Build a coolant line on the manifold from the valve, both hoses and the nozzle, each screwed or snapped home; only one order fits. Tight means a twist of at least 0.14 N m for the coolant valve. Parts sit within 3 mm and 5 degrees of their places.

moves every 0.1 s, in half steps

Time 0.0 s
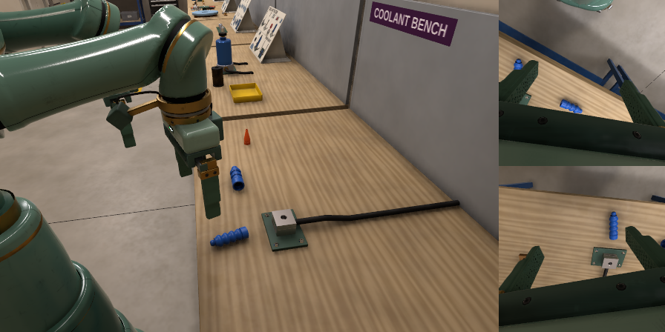C533 R477575346499600500454500589110e418519306 L432575398501600501453499588110e360519408

hold
Le501500511
Le505500530
Le507500539
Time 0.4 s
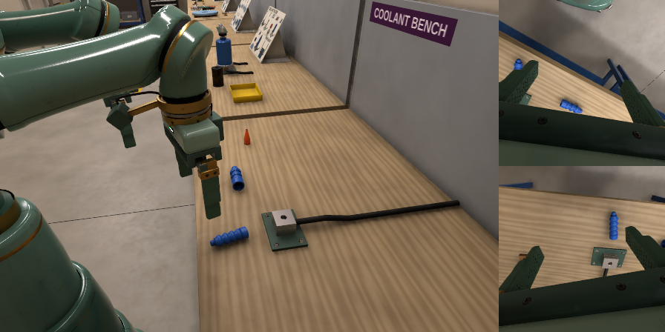C533 R477575346499600500454500589110e419519306 L432575398501600502453499588110e360519411

hold
hold
hold
hold
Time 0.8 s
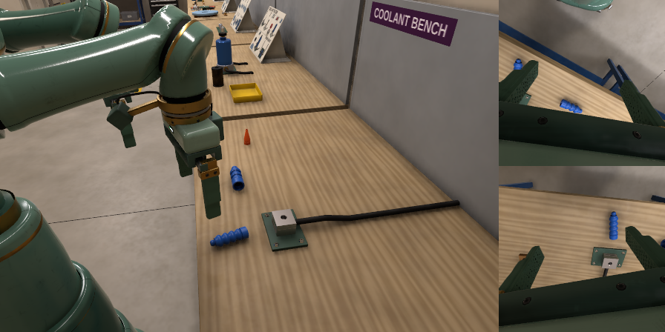C533 R477575346499600500454500589110e418519306 L432575398501600501453499588110e361519413

B502500497
B507499491
B513499483
L504500501 B519498476
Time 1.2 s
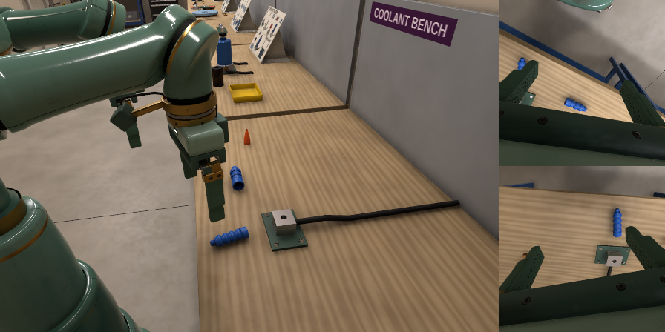C533 R480575344499600500457500590110e420519306 L437575398501600501456499590110e365519415

B523498471
B527497466
B529497463
B529497463
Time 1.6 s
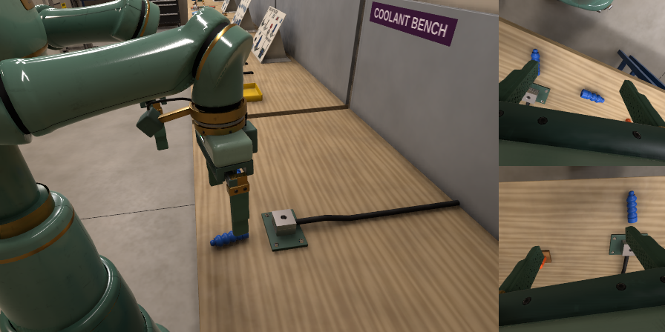C533 R490575338499600500467500594110e425519306 L453575395501600501466499594110e382519420

B528497464
B527497466
B523498470
B518498476
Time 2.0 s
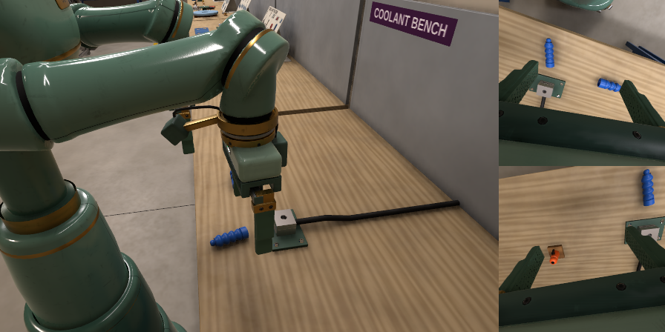C533 R498575330498600500476500597110e431519305 L467575392501600501475499597110e399519423

B514499483
B508499491
hold
hold
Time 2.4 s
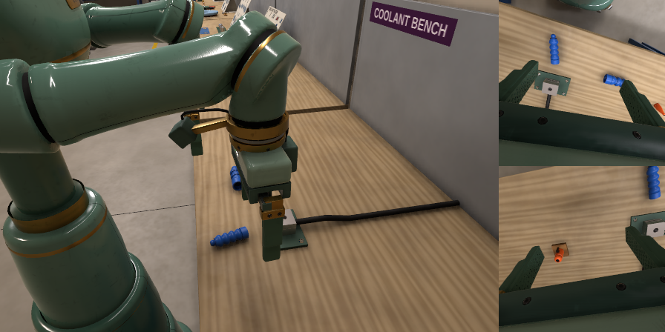C533 R500575328499600500479500598110e433519305 L470575390501600501478499597110e405519423

hold
hold
hold
R521490489500502500460 L504498509498492501460
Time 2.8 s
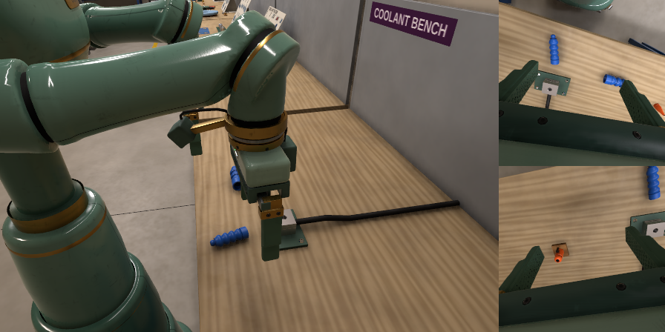C533 R500575328499600500479500598110e433519305 L470575390501600501477500597110e405519423

R543480478500502500460 L506496518495482503460
R564470467500504500460 L508494525493474504467
R580466461500506500482 L511494530492468506500
R588464454500506500500 L514494533492466506500
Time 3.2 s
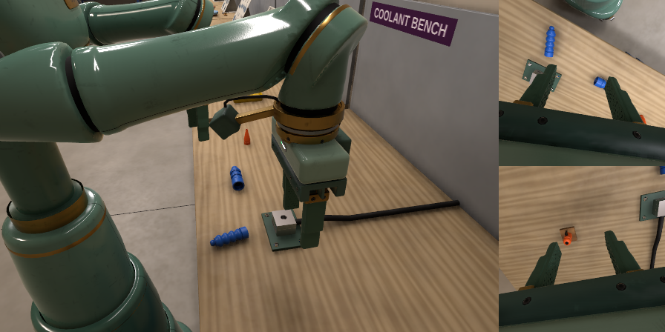C533 R515568321498600500482500598060e444517305 L472574396498600495457504590066e405519423

R589464452500506500500 L514492535492466506500
R584460455500506500500 L512492534490464506500
R577460456499506498500 L512494534490464506500
R563468464 L512494534492466506500
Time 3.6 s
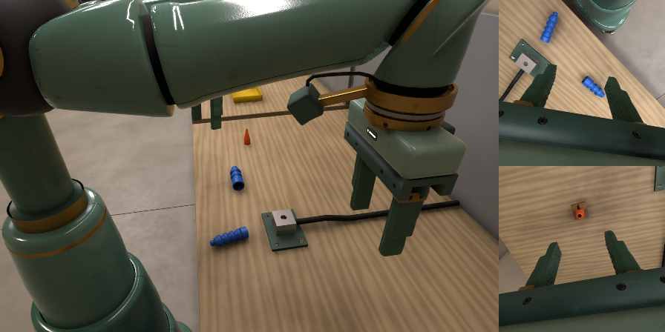C533 R531561312498600500486500599060e461510303 L475572403496599488437507577066e405519422

R544478474500502500500 L512492534492466506500
R524488486500502500500 L512490534492464506500e509498506
L512490534490464506500e509498506
L512492534490466506500
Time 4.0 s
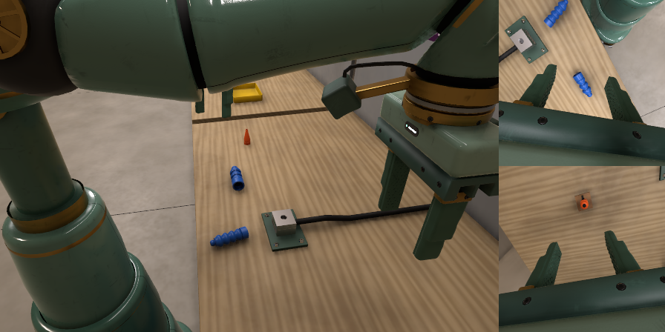C533 R537559308498600500487500599060e467506301 L478571411495598480418508557066e407519423

L512492532492466506500
L514492533492464506500
L514492533491464504500
L514492535493466504500
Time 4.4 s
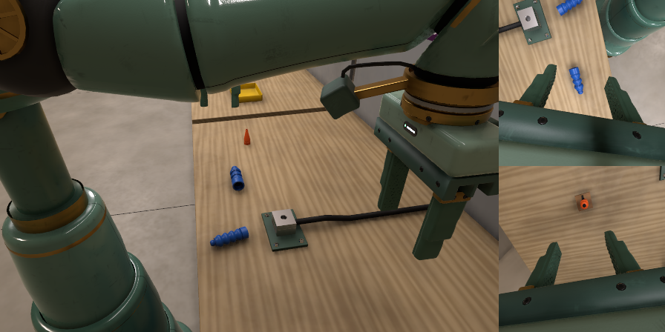C533 R537559308498600500487500599060e466506301 L481569419498596471405507529066e410518423

L514490535492466506500
L514490535490464506500
L514490535490466506500
L514492535492466506500
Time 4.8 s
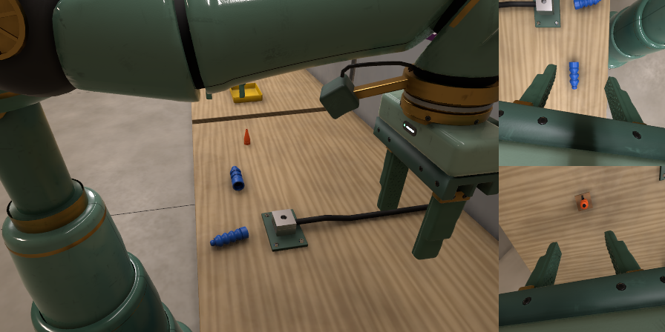C533 R537559308498600500487500599060e466506301 L484567427502593465400503503066e413518424

L514492533492468506500
L510492525493474504500
L506494516495482503500
L504496507500490502500
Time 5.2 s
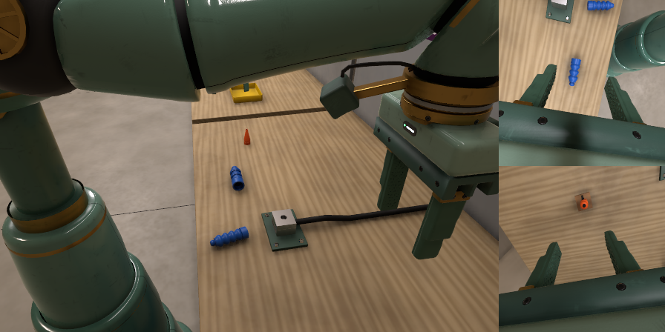C533 R537559308498600500487500599060e466506301 L486566432505592461401499485066e416517425

L501498502
hold
hold
R500500500 L500504502
R501508502e501510502 L500512502e499512504
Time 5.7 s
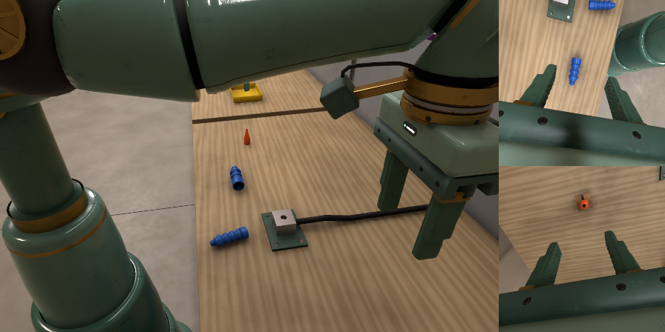C533 R537559308498600500487500599060e466506301 L487566432505592461401499484066e416517426

R501520502e500524506 L500522500e500524502
R500532500e500536508 L500532500e498536500
R500540500e498542508 L500540500e498540500
R500550500e499544506 L500550500e498542500
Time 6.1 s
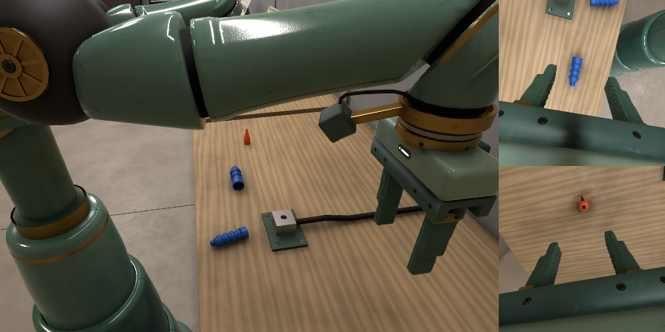C533 R538565309498600500487500599060e467513303 L487573432505592461401499485066e416524426

R500552500e499544506 L498552500e498542500
R500544500e499542506 L498544501e498542500
R498540500e499542506 L500540502e500542498
R498540500e499542506 L500540500e500542498
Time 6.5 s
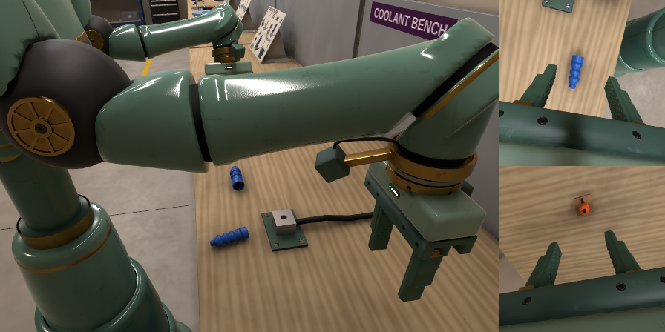C533 R538576308498600500487500599060e466522304 L487584432505592461401499485066e416533426

R500542500e499542504 L500542498e500542498
R500540500e499542504 L500542500e499542498
R500540500e499542506 L500542500e499542498
R498542500e499542506 L498540500e499542498
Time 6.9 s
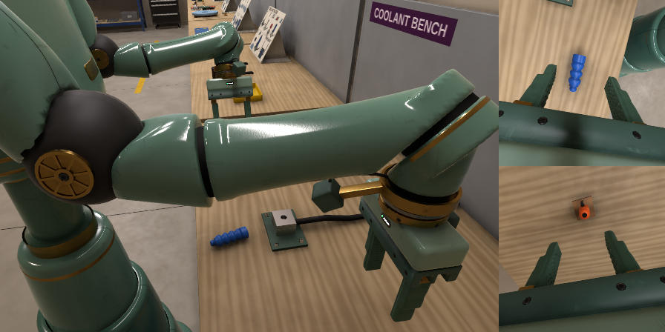C533 R538585308498600500487500599060e466532305 L487593432505592461401499485066e416542426

R498542500e499542506 L498540500e499542498
R500540500e499542506 L500538500e500542498
R500538500e500542506 L500538500e500542498
R500536500e500542508 L500538500e500542498
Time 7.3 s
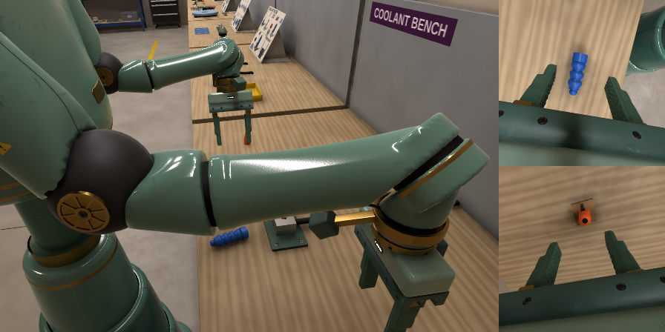C533 R537594308498600500487500599060e466541306 L487602432505592461401499485066e416551425

R500538500e500542508 L498540500e500542498
R500540500e500542508 L498540500e501542496
R500538500e499542510 L500538500e501542494
R500530500e498544514 L500530500e504542493
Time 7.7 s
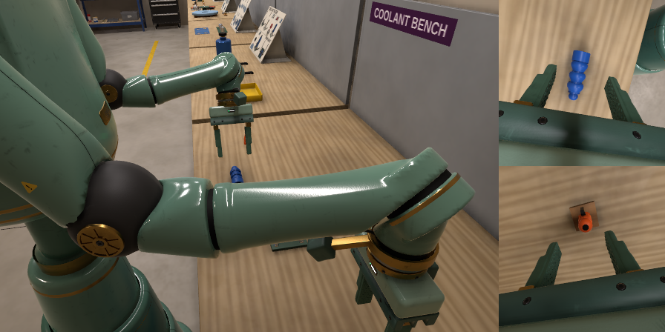C533 R538602308498600500487500599060e466551308 L486610432505592461401499485066e416561425

R500518500e498532516 L500518500e502532492
R498508500e498514514 L500508500e501514496
Le500500498
hold
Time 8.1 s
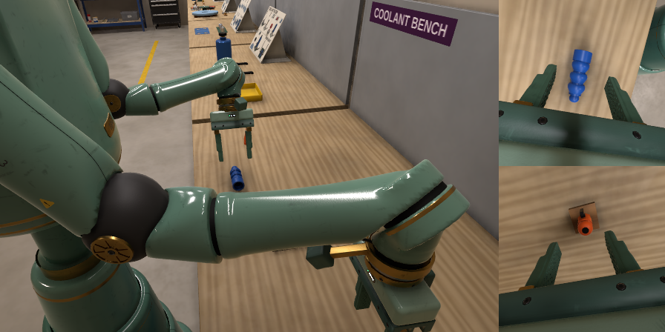C533 R538605308499600500487500599060e466555311 L487613432505592461401499485066e417565423

hold
hold
R499518504
R499536506500498500500 L498504500
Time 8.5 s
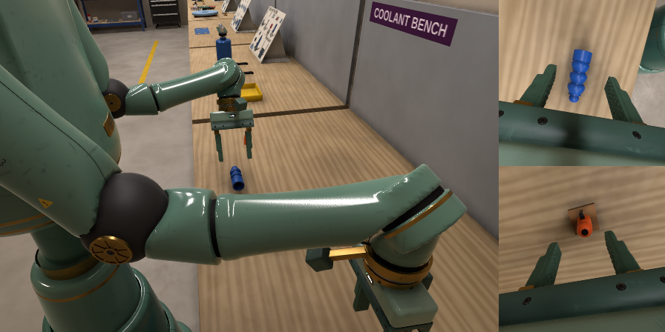C533 R537608309498600500487500599060e466555311 L487613432505592461401499485066e417564423

R497550505500496500500 L499524496
R497556503 L501548490500498498500
R496552501500498498500 L501560490
R496544499 L501562490
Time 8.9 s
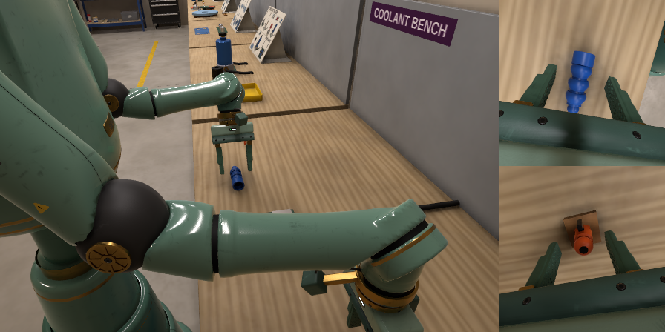C533 R537620309498600500485500599060e466555308 L487624430506592461401500484066e416565425

R498534501 L502550492
R502524500 L501534496
R502512500 L500516500
L498504500
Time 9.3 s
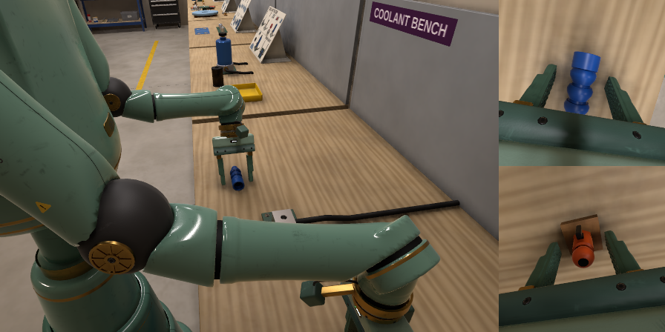C533 R537624310499600500485500599060e468554307 L487630429506592461401500484066e416565426

L498500500
R498498500500500500460 L498500500500500500460
R500500500500500500460 L500500500500500500460
R500500500500500500460 L500500500500500500460
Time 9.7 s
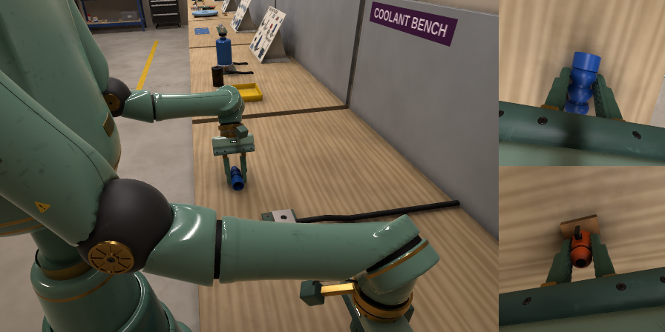C533 R537624310499600500485500599024e468554307 L487630429506592462401500484031e416565426

R500500498500500500490 L500500500500500500469
R500500498500500500490
R500500498500500500490
hold
Re501500482
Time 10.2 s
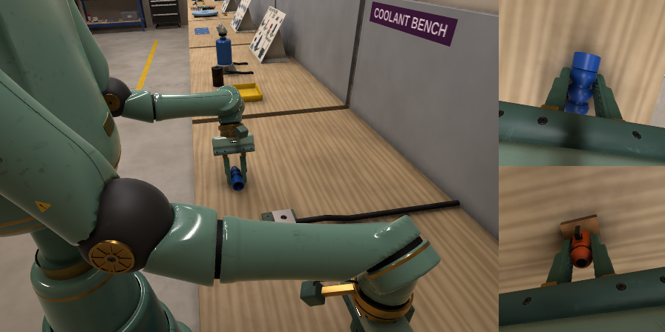C533 R537624310499600500485499599024e468554307 L487630429506592462401500484031e416565426

Re503498466
Re504494462
Re506492462
Re508490461
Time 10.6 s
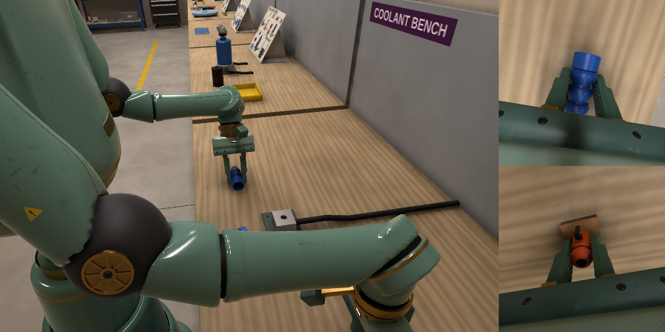C533 R537624310499600500485500599024e469553299 L487630429506592462401500484031e416565426

Re510486461
R500494500e508486467 L500494500
R500474500e499496479 L500470500
R496452507e490504489 L500448500500504498500
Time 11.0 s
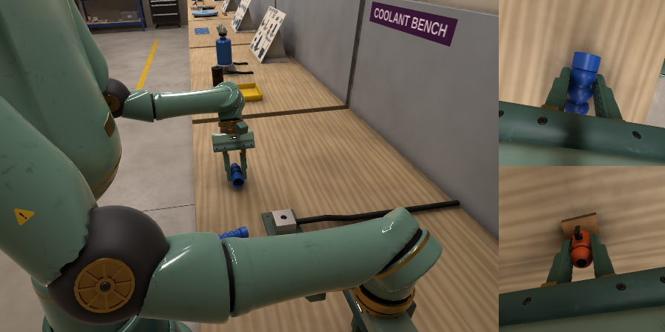C533 R537622310499600500485500599024e470551293 L487628429507592462401500484031e416565425

R488446532 L502450499505512489500
R481452559 L506462500507520481500
R475466582 L508478500510526478500
R472478594 L510486501510528476500
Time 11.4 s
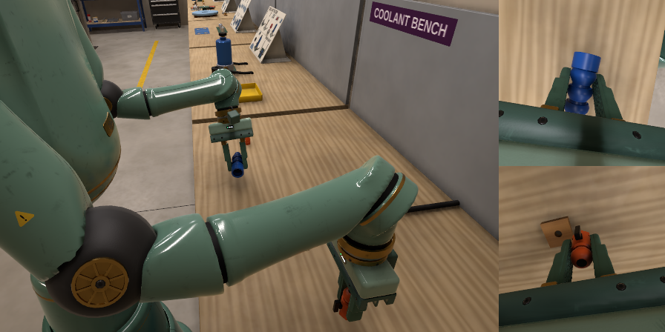C533 R534612321499600500485500599024e467553296 L488619429513593465401513497031e412566425

R469484597 L509490498511528474500
R467484597 L509490498513526474500
R465482596 L509488498513526474500
R465480596 L509488498511526474500
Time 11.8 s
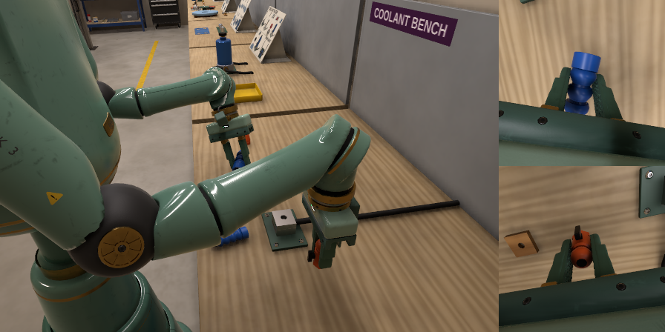C533 R526608345499600500485500599024e465556307 L491616429526592471408533522031e407567427

R467478597 L508488500511526474500
R467480597 L507488498511526474500
R467480597 L507488498511528474500
R467480595 L507488498510528476500
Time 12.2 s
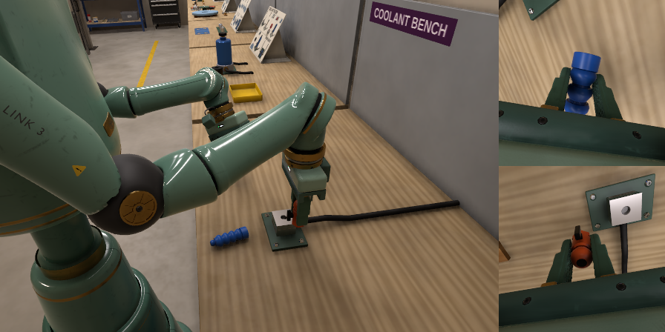C533 R519604366499600500485500599024e463555321 L493614428537588472423547544031e402567430

R470480593 L509488498512526476500
R474486586e507480545 L509486496513526474500
R483502560e512484524 L509486498511526474500
R490518531 L509488496511526474500
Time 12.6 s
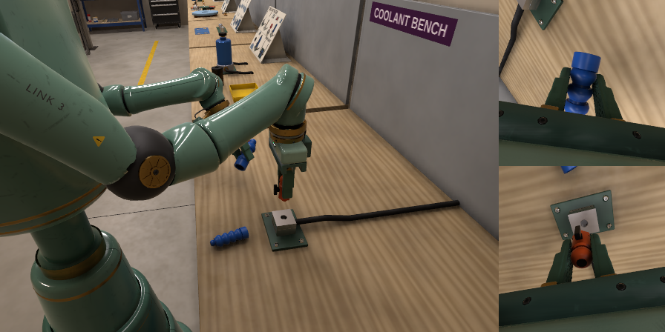C533 R514603382499600499485500599024e464551331 L495611428548583471443555562031e397567433

R496514509 L507488496510526476500
R498504501 L507488496510524478500
L505490497509520482500
L503492497506514485500
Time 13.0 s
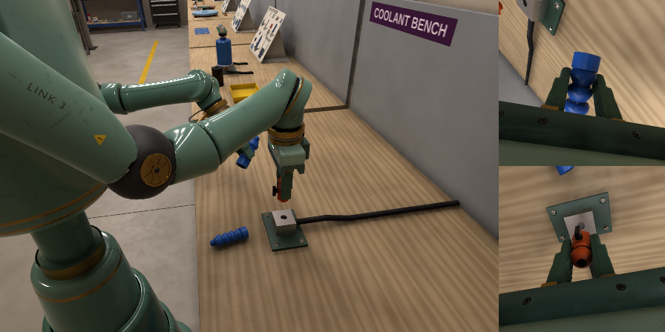C533 R514604383499600500485500599024e464551332 L496609427555577468464557574031e394566437

hold
L500498500500502498500
hold
hold
R500522498500502500500
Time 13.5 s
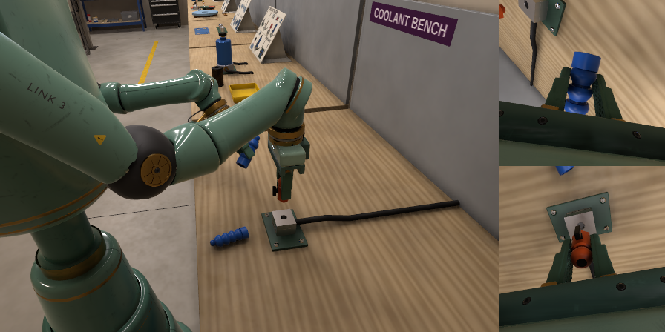C533 R514604383499600500485500599024e464551332 L496609427556576467466557575031e394566438

R501544496
R503548497
R503542497
R500532498
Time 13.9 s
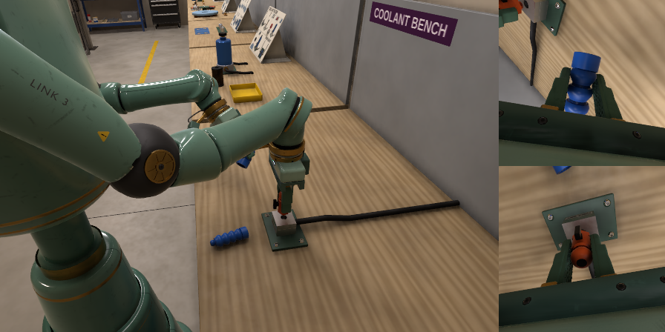C533 R514614382498600500486500599024e465550332 L496609427556576467466557575031e394566438

R500520500
R500510498
R500508498500508500500
R500508498500542500500
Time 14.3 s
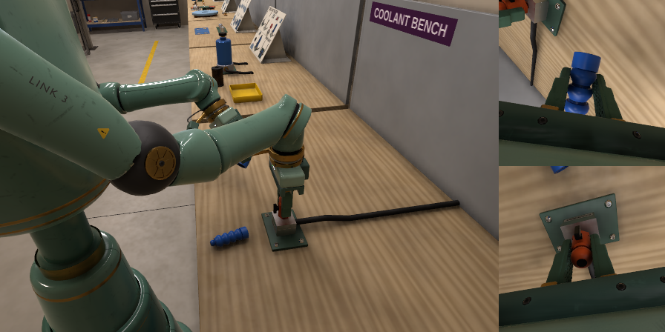C533 R514616382499600500488500599024e466550332 L496608427556576467466557575031e394566438

R500508498500580500500
R500506498500596500500
R500506498500598500500
R500506498500600500500e489502510
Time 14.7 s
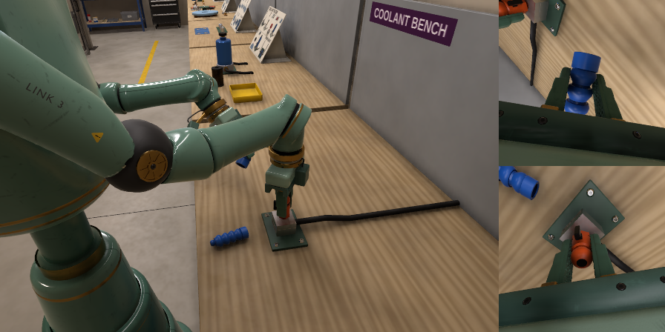C533 R514616383499600501542500591024e462551335 L496609427556576467466557575031e394566438

R500506498500600500500e498500501
R500506498500600500500e502500499
R503506497500594500500e500500498
R503502497500558500500e498502500
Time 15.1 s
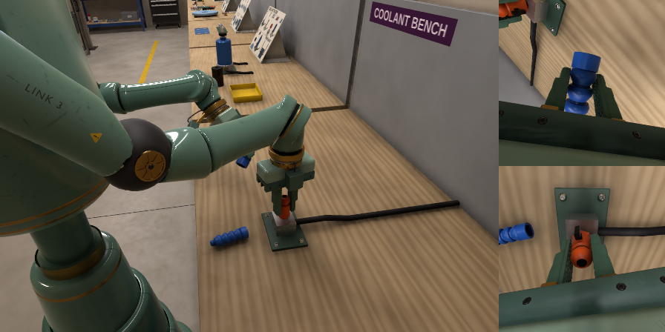C533 R514616384500600501595500531024e462551336 L496609427556576467466557575031e394566438

R501498496500522500500e498502500
R501496496e499502498
hold
hold
